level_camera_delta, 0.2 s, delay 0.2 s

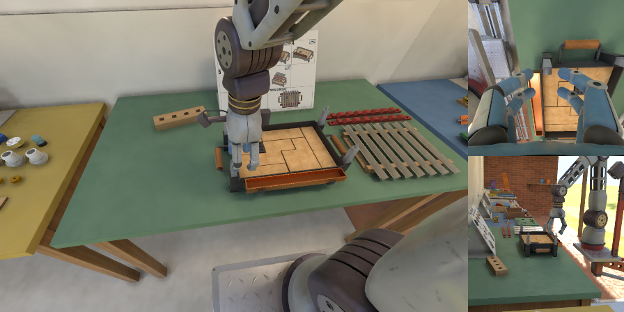R 18 353 298, -1 100 0, -14 0 99, 38, tips 18 -27 146, 18 27 146, -18 27 146, -18 -27 146. Base. Camera 503, 0 76 65, 100 0 0

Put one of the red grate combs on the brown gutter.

R505456533499501499506t500496500i500504500m500504500r500496500 B500500500
